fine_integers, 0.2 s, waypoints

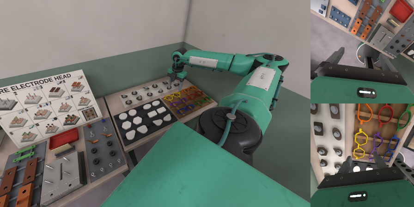R 410 -624 112, -1 0 -100, -100 1 1, 68. L 478 248 291, 0 0 -100, 0 -100 0, 110. Base. Head -49 45. Camera 106 -63 582, 46 -53 -71, -76 -65 0
41021,-62357,11187,22061,-22288,-94,6821,47804,24791,29106,-31413,-11,33,11000,0,0,0,-8615,7932

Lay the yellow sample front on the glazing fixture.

40183,-64994,7414,20197,-24002,-1,6821,47795,24817,29103,-31419,-12,18,11000,7,-14,0,-8613,7931
